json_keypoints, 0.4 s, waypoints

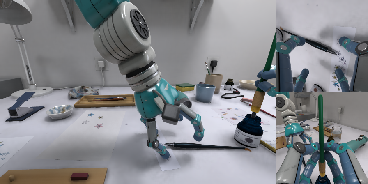R 418 -220 898, 41 91 -4, 61 -30 -73, 11, tips 0 -12 122, 11 0 122, 0 12 123, -13 0 123. L 388 -44 783, 11 -46 -88, -84 43 -33, 84, tips 0 49 123, 48 0 123, 0 -48 123, -48 0 123. Base. Head 6 17. Camera 172 10 941, 95 10 -29, 11 -99 0
{"right": {"points": [369.1, -329.5, 902.7, 408.1, -215.2, 909.5, 427.5, -224.7, 886.6], "thumb": [0.0, -12.4, 122.5], "index": [11.1, 0.0, 122.5], "middle": [0.0, 12.5, 123.1], "ring": [-12.7, 0.0, 122.8]}, "left": {"points": [374.7, 11.6, 888.8, 344.7, -21.3, 765.9, 431.9, -65.9, 800.4], "thumb": [0.0, 48.9, 122.8], "index": [48.3, 0.0, 123.2], "middle": [0.0, -48.4, 123.1], "ring": [-48.1, 0.0, 123.0]}, "base": [0.0, 0.0, 0.000], "head": [0.106, 0.297]}

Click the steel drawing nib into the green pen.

{"right": {"points": [368.5, -330.8, 883.1, 411.1, -218.1, 885.8, 423.4, -224.2, 871.2], "thumb": [0.0, 0.7, 115.4], "index": [-9.9, 4.0, 109.4], "middle": [-1.0, -10.5, 109.1], "ring": [10.3, 4.0, 108.8]}, "left": {"points": [374.7, 11.6, 888.9, 344.7, -21.3, 766.0, 431.8, -66.0, 800.5], "index": [48.2, 0.0, 123.0], "middle": [0.0, -48.3, 122.9], "ring": [-48.4, 0.0, 123.0]}, "base": [0.1, 0.0, 0.000], "head": [0.105, 0.298]}
